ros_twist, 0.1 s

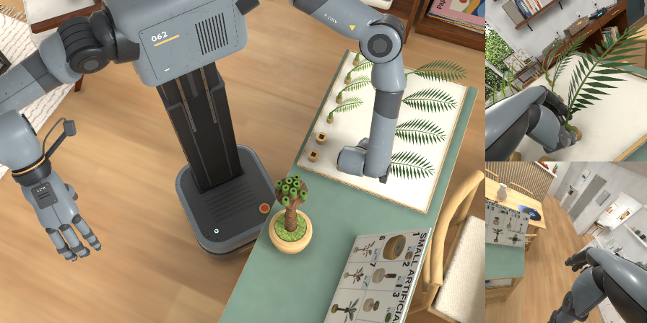R 424 -361 556, 0 0 -100, 100 0 0, 96, tips 17 -13 122, 29 106 123, 6 107 125, -18 107 121. L 401 387 60, 5 8 -100, 57 -82 -3, 20, tips 17 -29 124, 25 -65 125, 6 -65 124, -13 -40 67. Base. Camera 867 -143 1417, -43 12 -89, 42 90 -8

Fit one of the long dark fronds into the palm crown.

right_twist: {linear: {x: 0.000, y: 0.000, z: 0.000}, angular: {x: 0.00, y: 0.00, z: 0.00}}
right_gripper: {position: 0.096}
right_thumb: {thumb_x: 0.000, thumb_y: 0.000, thumb_z: 0.000}
right_index: {index_x: 0.000, index_y: 0.000, index_z: 0.000}
right_middle: {middle_x: 0.000, middle_y: 0.000, middle_z: 0.000}
right_ring: {ring_x: 0.000, ring_y: 0.000, ring_z: 0.000}
left_twist: {linear: {x: 0.000, y: 0.000, z: 0.000}, angular: {x: 0.00, y: 0.00, z: 0.00}}
left_gripper: {position: 0.012}
left_thumb: {thumb_x: 0.000, thumb_y: -0.025, thumb_z: 0.000}
left_index: {index_x: -0.002, index_y: 0.018, index_z: 0.000}
left_middle: {middle_x: 0.000, middle_y: 0.019, middle_z: 0.000}
left_ring: {ring_x: 0.000, ring_y: 0.000, ring_z: 0.000}
cmd_vel: {linear: {x: 0.000, y: 0.000}, angular: {z: 0.00}}
